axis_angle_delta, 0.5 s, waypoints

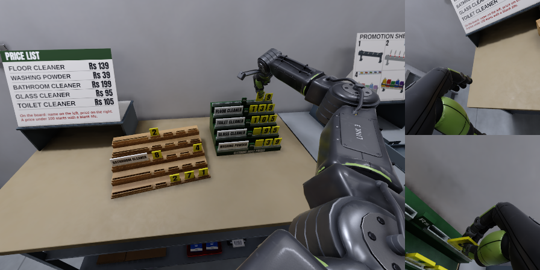R 522 -706 214, -11 -33 -94, 85 -52 8, 1, tips 15 38 124, 24 53 126, 6 55 125, -10 43 56, -22 41 51. L 450 275 335, 0 0 -100, -100 0 0, 96, tips 15 12 123, 21 -106 124, 4 -106 125, -13 -107 122, -28 -104 102. Base. Head -36 40. Camera 91 -51 569, 62 -45 -64, -59 -81 0

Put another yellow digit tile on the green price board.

right position: 0.0 0.0 -1.1; thumb: 0.1 1.1 -0.4; index: -0.2 -0.7 -0.3; middle: -0.1 -0.3 -0.2; ring: 0.0 -0.1 0.0; little: 0.1 0.0 0.0
left rotation: -0.64 -0.76 0.10 0.1
base: 0.0 0.0 0.0
